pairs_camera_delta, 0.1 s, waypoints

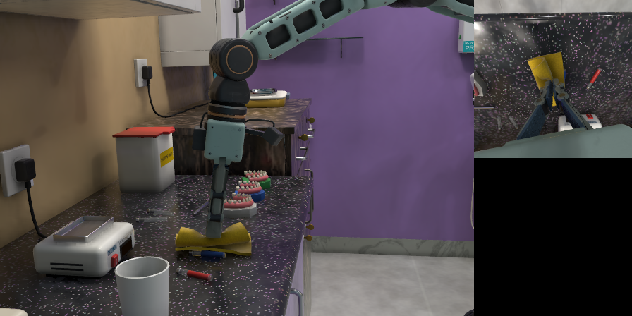R -39 114 894, -12 98 18, 4 19 -98, 4. Camera 334, -4 -98 -20

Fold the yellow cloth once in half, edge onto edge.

position x=+0 y=-1 z=-4 rotation rx=+0.5 ry=+0.3 rz=+0.0 grip=+10
